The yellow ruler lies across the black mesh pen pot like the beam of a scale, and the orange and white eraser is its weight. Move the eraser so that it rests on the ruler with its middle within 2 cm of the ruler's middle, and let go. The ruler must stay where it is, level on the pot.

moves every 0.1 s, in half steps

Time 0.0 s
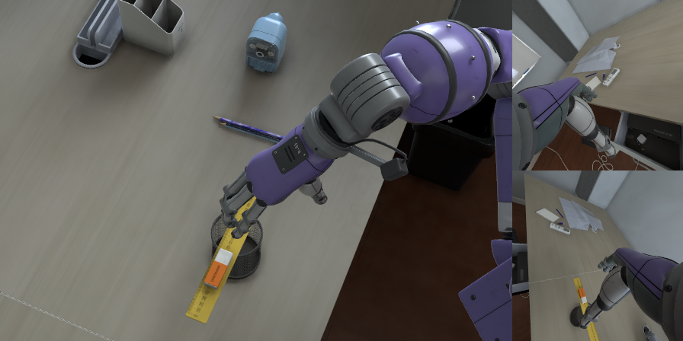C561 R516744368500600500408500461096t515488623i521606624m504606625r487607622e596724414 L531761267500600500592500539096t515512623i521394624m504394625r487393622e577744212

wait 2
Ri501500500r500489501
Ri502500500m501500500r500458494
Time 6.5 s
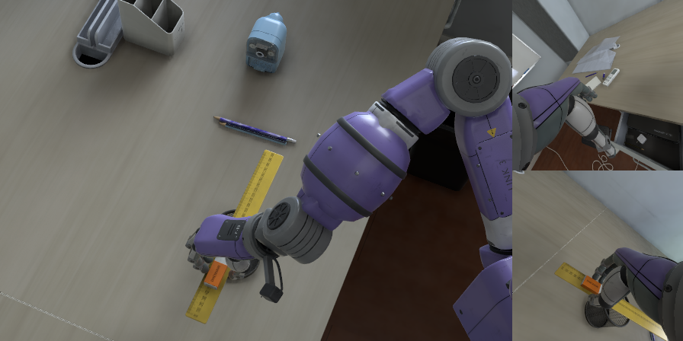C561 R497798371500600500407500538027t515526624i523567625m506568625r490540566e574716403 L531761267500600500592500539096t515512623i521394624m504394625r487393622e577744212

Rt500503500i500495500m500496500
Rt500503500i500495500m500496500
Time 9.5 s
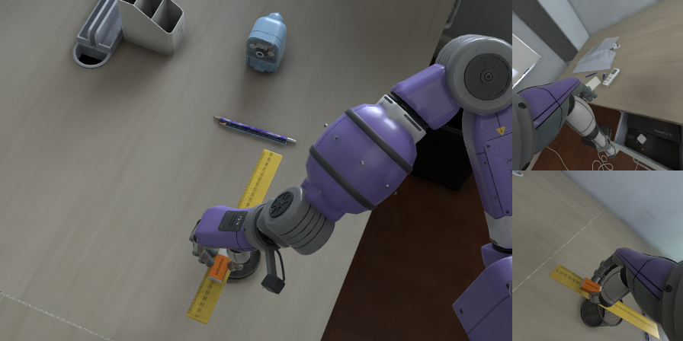C561 R497795372500600500407500538018t515529624i524562626m506563625r490542557e577715403 L531761267500600500592500539096t515512623i521394624m504394625r487393622e577744212

R511498522499500502500
R510498526
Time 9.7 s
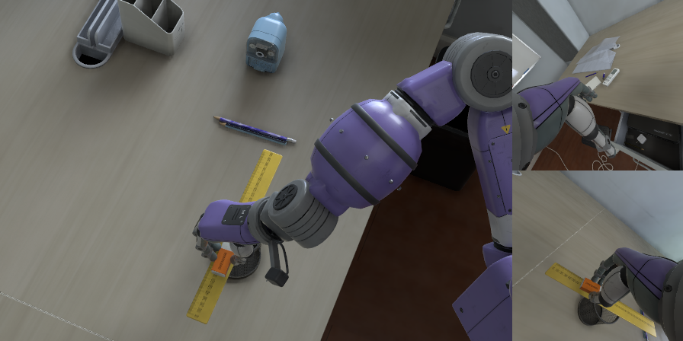C561 R499794375500600500407500538018t515529624i524562626m506563625r490542557e580715404 L531761267500600500592500539096t515512623i521394624m504394625r487393622e577744212

R511498530497502500500
R510500532
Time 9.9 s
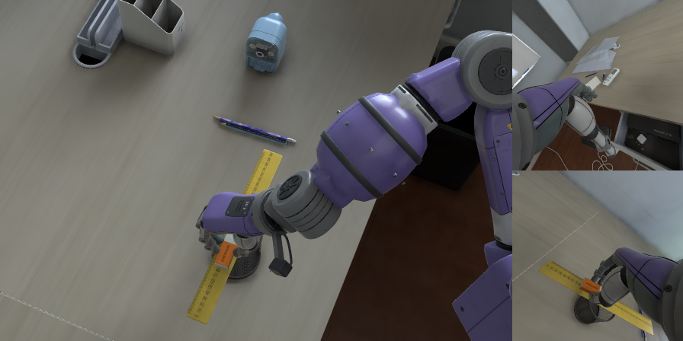C561 R500794378499600498408500538018t515529624i524562626m506563625r490542557e582715406 L531761267500600500592500539096t515512623i521394624m504394625r487393622e577744212

R510500532497500500500
R510500529
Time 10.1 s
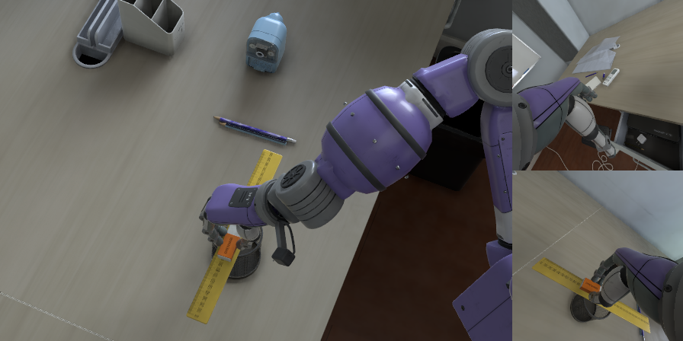C561 R501794382499600497408500538018t515529624i524562626m506563625r490542557e585715406 L531761267500600500592500539096t515512623i521394624m504394625r487393622e577744212

R510502526
R508506522499500502500
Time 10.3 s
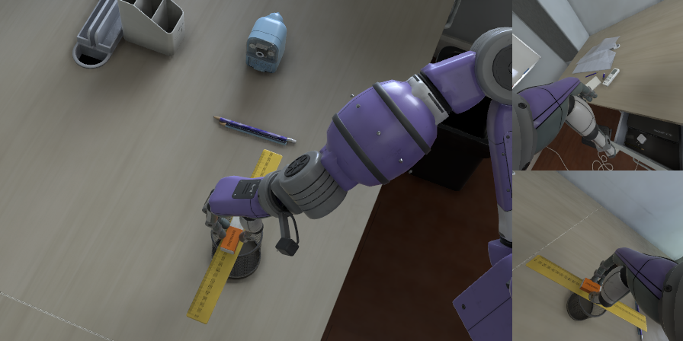C561 R502794385499600497407500538018t515529624i524562626m506563625r490542557e587715407 L531761267500600500592500539096t515512623i521394624m504394625r487393622e577744212

R507508516
R507508511
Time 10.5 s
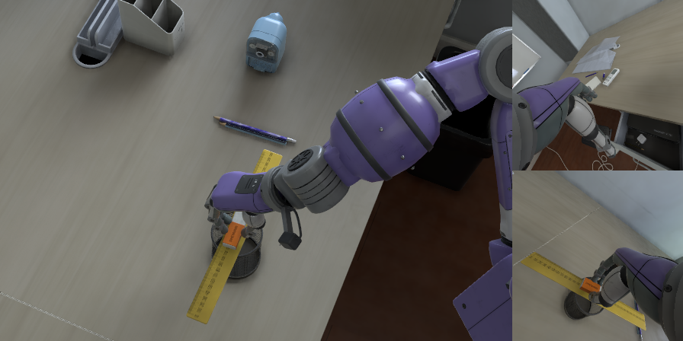C561 R503795386498600496407500538018t515529624i524562626m506563625r490542557e589715408 L531761267500600500592500539096t515512623i521394624m504394625r487393622e577744212

R503508505
R502508501
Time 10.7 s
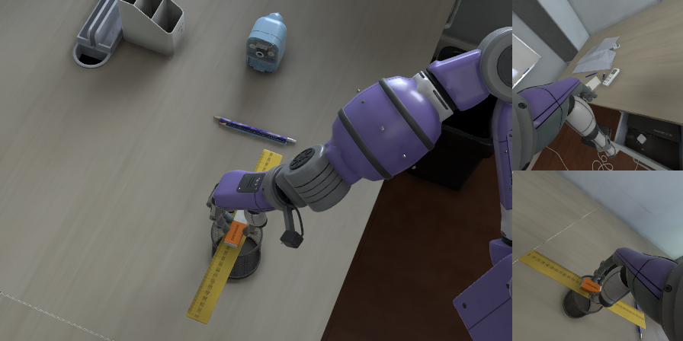C561 R503796387498600496407500538018t515529624i524562626m506563625r490542557e589716408 L531761267500600500592500539096t515512623i521394624m504394625r487393622e577744212

R500508500
R500508500
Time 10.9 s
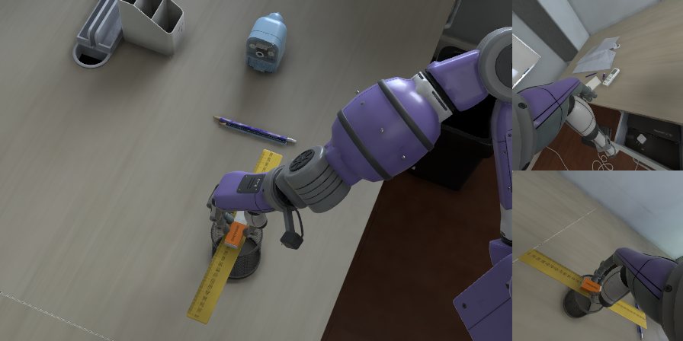C561 R503797387498600496407500538018t515529624i524562626m506563625r490542557e589716408 L531761267500600500592500539096t515512623i521394624m504394625r487393622e577744212

hold
R500504503
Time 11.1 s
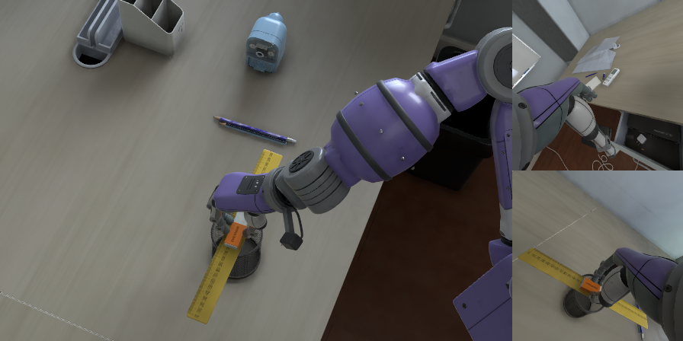C561 R503798387498600496408500538018t515529624i524562626m506563625r490542557e588716408 L531761267500600500592500539096t515512623i521394624m504394625r487393622e577744212

hold
R499502502
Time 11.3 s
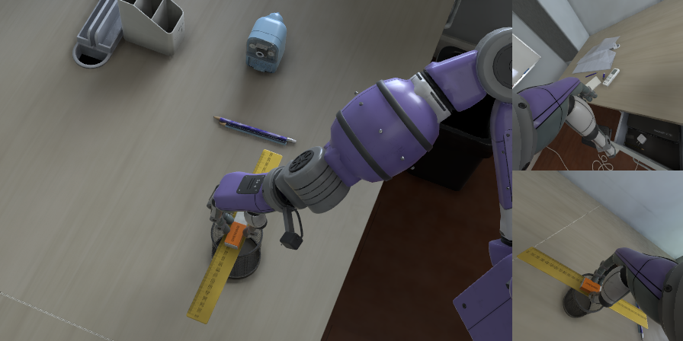C561 R503798388498600496408500538018t515529624i524562626m506563625r490542557e589716408 L531761267500600500592500539096t515512623i521394624m504394625r487393622e577744212

Rt500506499
hold
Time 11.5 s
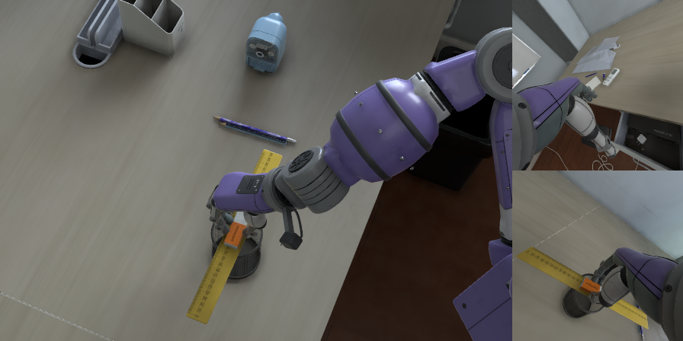C561 R503798388498600496407500538018t515529624i524562626m506563625r490542557e588716408 L531761267500600500592500539096t515512623i521394624m504394625r487393622e577744212

hold
R501500498
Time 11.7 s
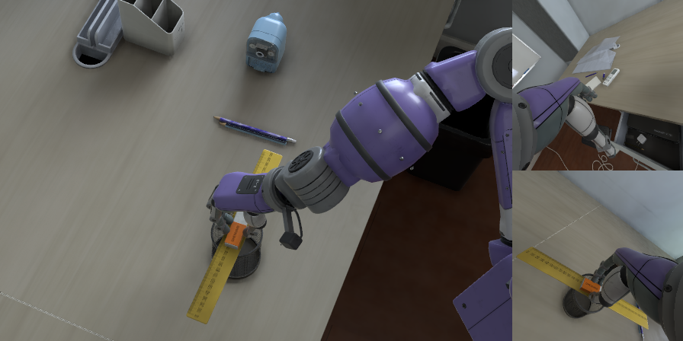C561 R503798388498600496407500538018t514528624i523561626m506563625r490542557e588716408 L531761267500600500592500539096t515512623i521394624m504394625r487393622e577744212

R501502498
R500502500
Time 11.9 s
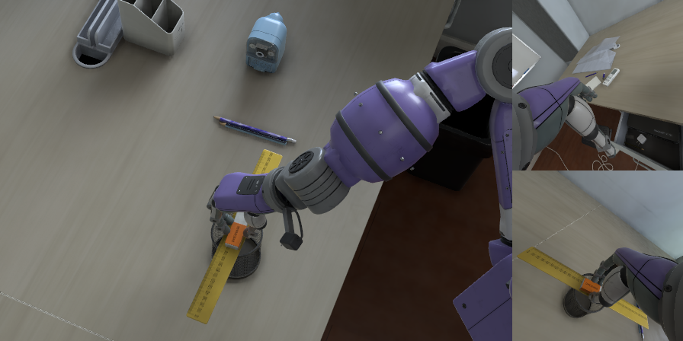C561 R503798387498600496407500538018t514528624i523561626m506563625r490542557e588716408 L531761267500600500592500539096t515512623i521394624m504394625r487393622e577744212

R500502500
R500502500
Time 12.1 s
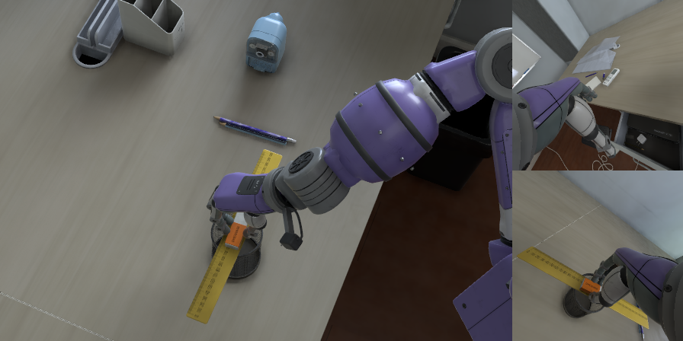C561 R503798387498600496407500538018t514528624i523561626m506563625r490542557e588717408 L531761267500600500592500539096t515512623i521394624m504394625r487393622e577744212

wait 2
Rt501504499i500498499m500499499
Rt500499500i500499500m500500501
Ri500501500m500501500
Rt500498500i500502500m500502500
Rt500498500i500503500m500503500
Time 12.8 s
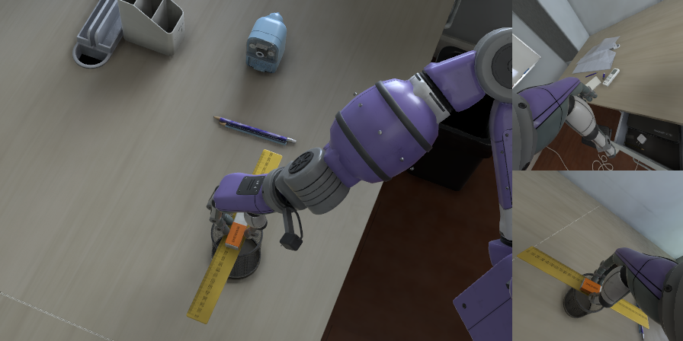C561 R503799387498600496408500538021t514527624i524562626m506564625r490542557e588717408 L531761267500600500592500539096t515512623i521394624m504394625r487393622e577744212

Rt500497500i500503500m500503500
Rt500493500i500510500m500508500r500499503
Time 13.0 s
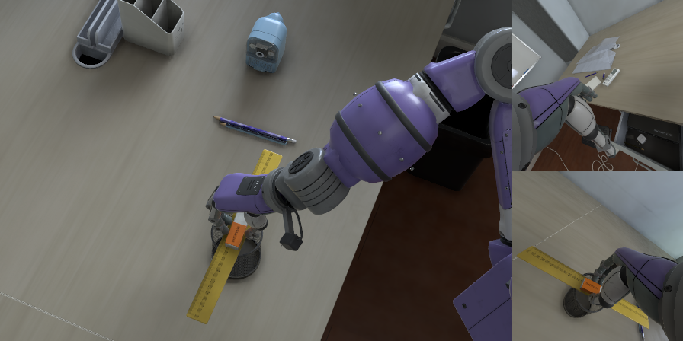C561 R503799387498600496408500538025t514525624i524564626m506566625r490542557e588717408 L531761267500600500592500539096t515512623i521394624m504394625r487393622e577744212

Rt501493500i500511500m500509500r500499505
Rr500499506
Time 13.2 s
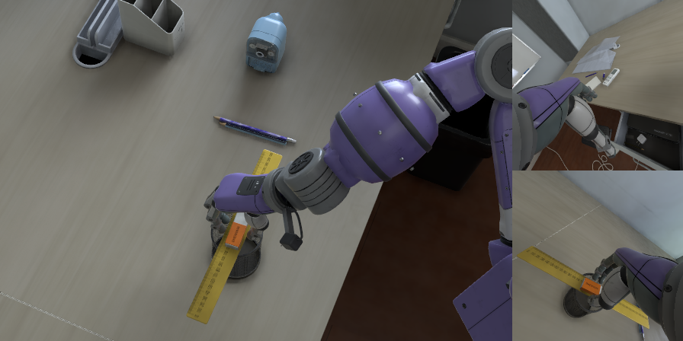C561 R503799387498600496408500538036t514521624i524571626m506572625r490541560e588717408 L531761267500600500592500539096t515512623i521394624m504394625r487393622e577744212

Rr500499505
Rr500499504
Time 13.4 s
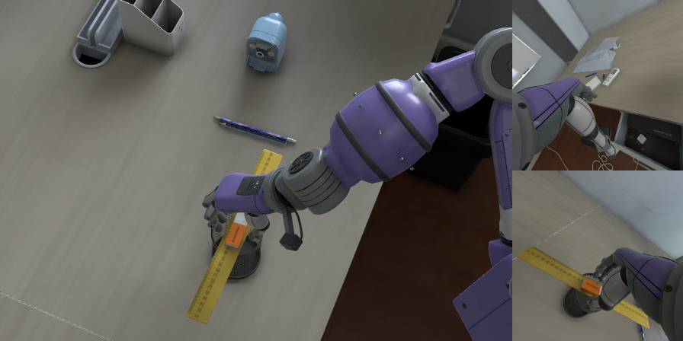C561 R503799387498600496407500538041t515519624i524575626m506575625r490541564e588717408 L531761267500600500592500539096t515512623i521394624m504394625r487393622e577744212

hold
hold
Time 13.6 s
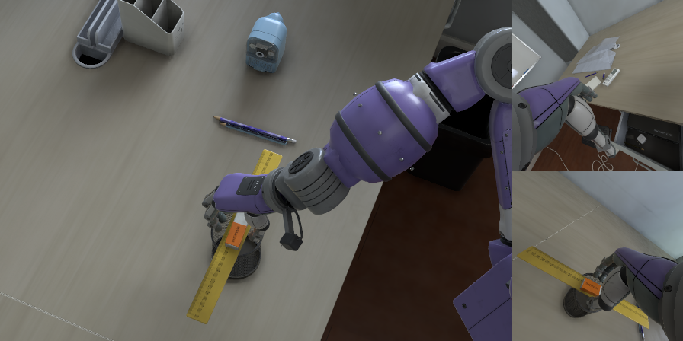C561 R503799387498600496407500538042t515518624i524575626m506575625r490540566e588717408 L531761267500600500592500539096t515512623i521394624m504394625r487393622e577744212

hold
R500496500t500495500i500505500m500505500
R500492500t500490500i500511500m500511500
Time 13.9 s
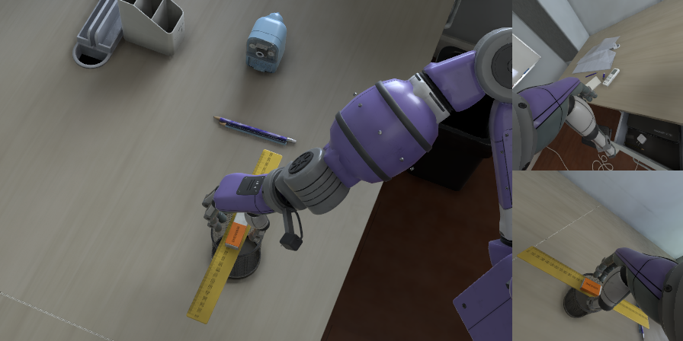C561 R503799387498600496407500538042t515518624i524575626m506575625r490540566e588717408 L531761267500600500592500539096t515512623i521394624m504394625r487393622e577744212

R498484499t500485500i500515500m500515500
R498478499t500483500i500517500m500517500
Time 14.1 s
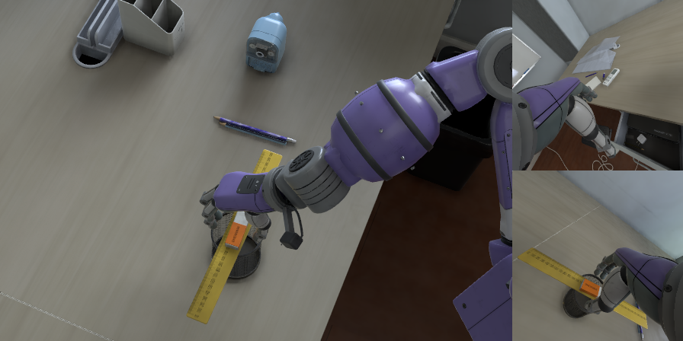C561 R503797387498600496408500538061t515509625i524585626m506585625r490540566e589716408 L531761267500600500592500539096t515512623i521394624m504394625r487393622e577744212

R500472500t500482500i500517500m500518500
R500468500t500484498m500516499
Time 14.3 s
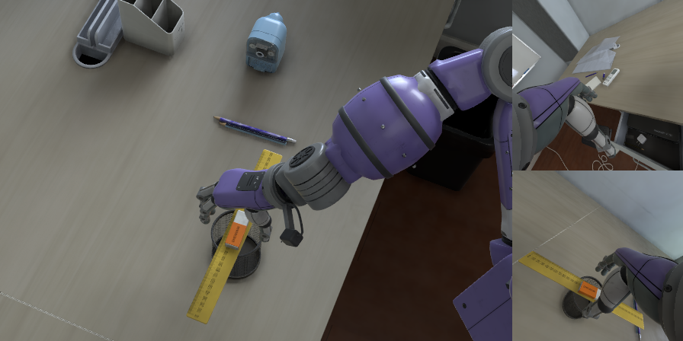C561 R503794387498600496408500538084t515497625i524597626m506596626r490540566e590715407 L531761267500600500592500539096t515512623i521394624m504394625r487393622e577744212

R500464500i500509498e516498500
R500460497m500505500e516508508
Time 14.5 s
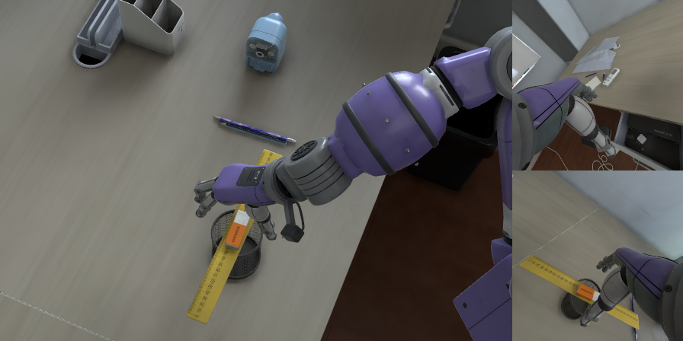C561 R503790387498600496408500538096t515489623i524603625m506605625r490540566e592714407 L531761267500600500592500539096t515512623i521394624m504394625r487393622e577744212

R500456497i500503499e515506507
R500456500e514498501
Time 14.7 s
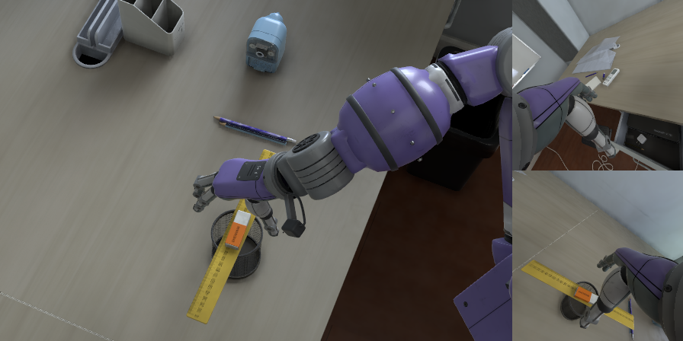C561 R503787387498600496407500538096t515488623i524606624m506607625r490540566e593715408 L531761267500600500592500539096t515512623i521394624m504394625r487393622e577744212

R502454501e513506506
R502454501e511516512
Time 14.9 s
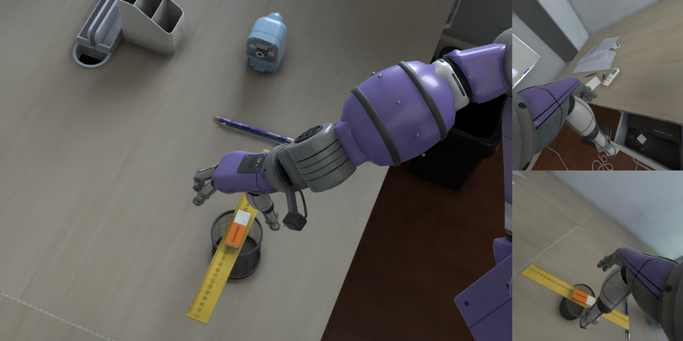C561 R503780387498600496408500538096t515488623i524606624m506607625r490540566e595715408 L531761267500600500592500539096t515512623i521394624m504394625r487393622e577744212

R499454502e508510506
R500456500
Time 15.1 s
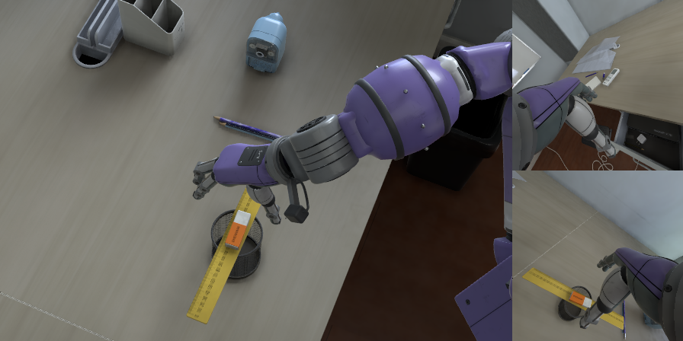C561 R503776387498600496407500538096t515488623i524606624m506607625r490540566e596717409 L531761267500600500592500539096t515512623i521394624m504394625r487393622e577744212

R500456500
R499458502
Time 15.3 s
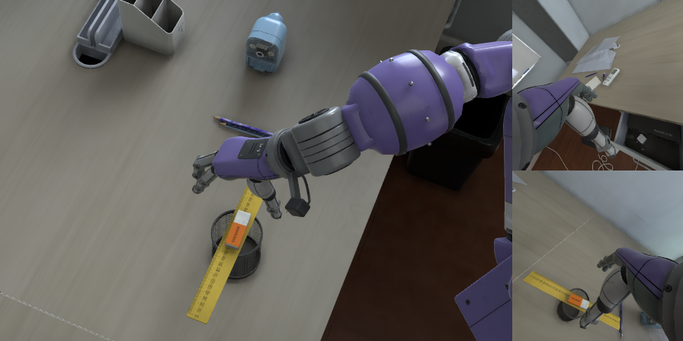C561 R503771387498600496407500538096t515488623i524606624m506607625r490540566e597716409 L531761267500600500592500539096t515512623i521394624m504394625r487393622e577744213

R499462502
R497468500
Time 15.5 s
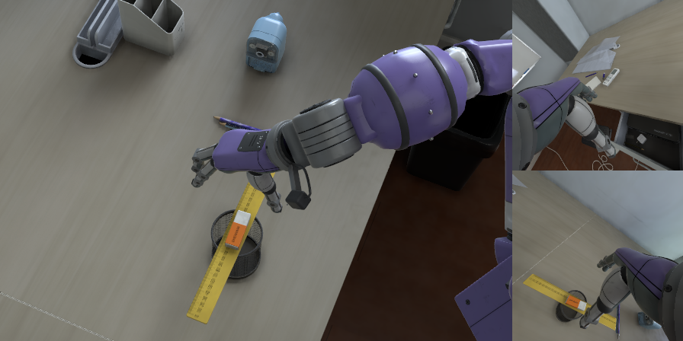C561 R503766387498600496408500538096t515488623i524606624m506607625r490540566e597715408 L531761267500600500592500539096t515512623i521394624m504394625r487393622e577744213

R497474500
R499478502e496508507
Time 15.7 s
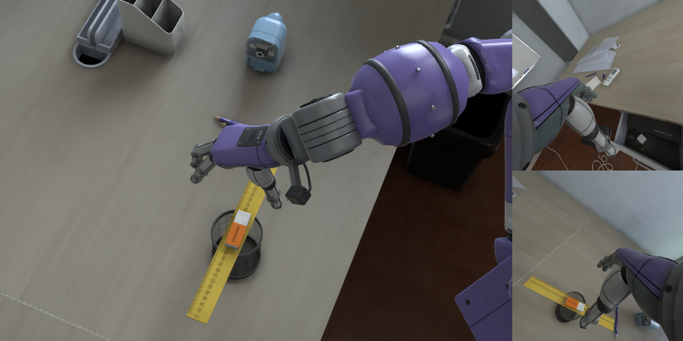C561 R503764387498600496407500538096t515488623i524606624m506607625r490540566e597715408 L531761267500600500592500539096t515512623i521394624m504394625r487393622e577744213

R500484503e495516512
R502492501e495514512
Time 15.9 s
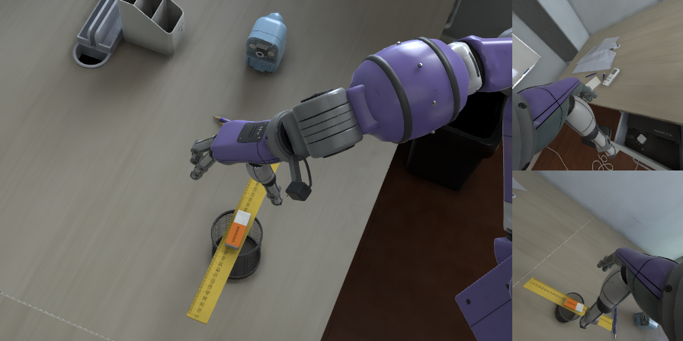C561 R503762388498600496408500538096t515488623i524606624m506607625r490540566e596716409 L531760267500600500592500539096t515512623i521394624m504394625r487393622e577744212

R500496500e498508506
hold
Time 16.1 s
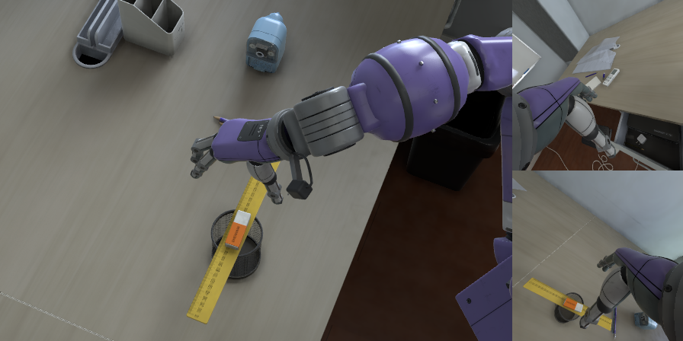C561 R503761388498600496408500538096t515488623i524606624m506607625r490540566e596717410 L531760267500600500592500539096t515512623i521394624m504394625r487393622e577744212

hold
hold
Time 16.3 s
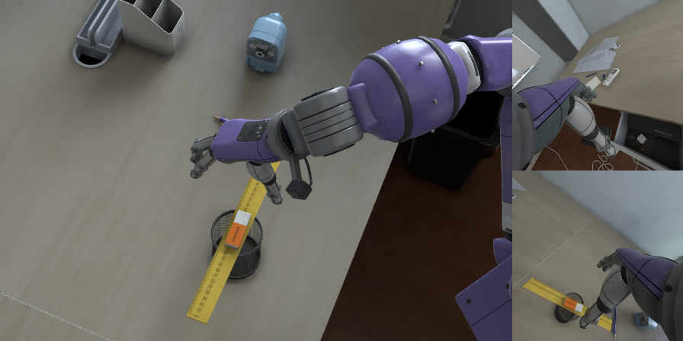C561 R503761388498600496407500538096t515488623i524606624m506607625r490540566e596718410 L531761267500600500592500539096t515512623i521394624m504394625r487393622e577744212

hold
hold
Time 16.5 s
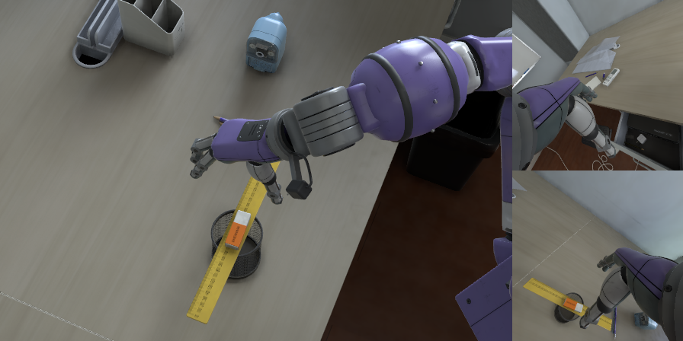C561 R503761388498600496407500538096t515488623i524606624m506607625r490540566e596717410 L531761267500600500592500539096t515512623i521394624m504394625r487393622e577744212

hold
hold
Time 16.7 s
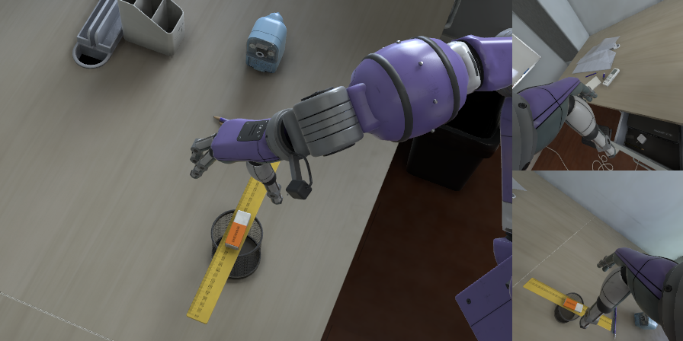C561 R503761388498600496407500538096t515488623i524606624m506607625r490540566e596717410 L531761267500600500592500539096t515512623i521394624m504394625r487393622e577744212

hold
hold
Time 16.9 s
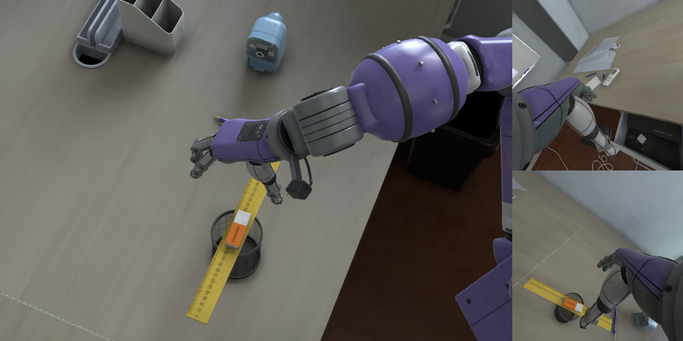C561 R503761388498600496407500538096t515488623i524606624m506607625r490540566e596717410 L531761267500600500592500539096t515512623i521394624m504394625r487393622e577744212

done
